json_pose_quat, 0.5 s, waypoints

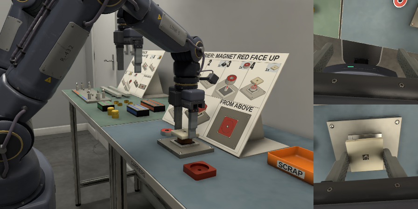R 503 -230 50, 0 0 -100, -8 -100 0, 57. L 446 -5 214, 0 0 -100, 0 -100 0, 110. Camera 36 -797 275, 54 82 -20, 84 -55 1
{"right": {"position": [0.503, -0.230, 0.050], "rotation": [0.001, 0.999, -0.042, -0.001], "gripper": 0.057}, "left": {"position": [0.446, -0.005, 0.214], "rotation": [0.001, -1.000, 0.000, 0.001], "gripper": 0.110}}

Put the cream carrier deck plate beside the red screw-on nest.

{"right": {"position": [0.503, -0.230, 0.059], "rotation": [0.001, 0.999, -0.042, 0.000], "gripper": 0.051}, "left": {"rotation": [0.000, -1.000, 0.000, 0.000]}}
